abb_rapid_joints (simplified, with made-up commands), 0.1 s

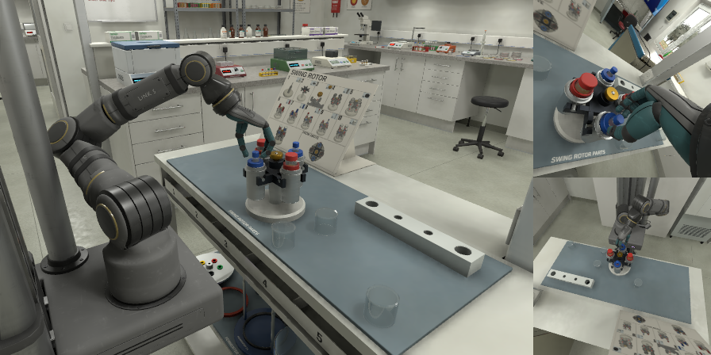R joints -106 82 -133 130 53 76 0, 350 66 171, 3 -1 -100, 82 -57 3, 27, tips 13 20 105, 18 60 106, 3 59 105. Torso joints 501. Base. Camera -66 -589 462, 51 75 -42, 83 -56 1
MoveAbsJ [-106.4,81.6,-133.0,129.5,53.5,76.5,0.2], v10, fine, tool0;
g_MoveTo 27.1;
Set_thumb [12.7,19.7,104.6];
Set_index [18.4,59.5,105.7];
Set_middle [2.9,59.4,105.1];
Set_torso [500.7];
Set_base [0.0,0.0,0.0];

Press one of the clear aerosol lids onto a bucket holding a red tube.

MoveAbsJ [-106.2,81.3,-133.3,129.2,53.2,76.7,0.1], v20, fine, tool0;
g_MoveTo 28.7;
Set_thumb [12.8,18.7,104.6];
Set_index [17.3,59.9,105.7];
